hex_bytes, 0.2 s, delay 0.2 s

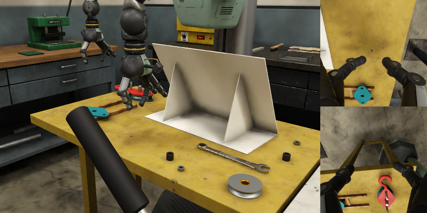R -308 260 1458, 0 100 0, 68 0 73, 72, tips 0 -46 145, 23 103 129, 0 44 147, -23 102 129. L -69 284 873, 0 100 0, -69 0 -73, 29, tips 0 25 144, 23 -100 131, 0 -22 146, -23 -102 130. Base. Camera 1263, 0 32 95, 100 0 0

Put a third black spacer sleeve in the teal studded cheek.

8008008008008008006DB8008008008008008008008008008008008009E9854807800800800BE980080080080080D80C800800800800800800800800800
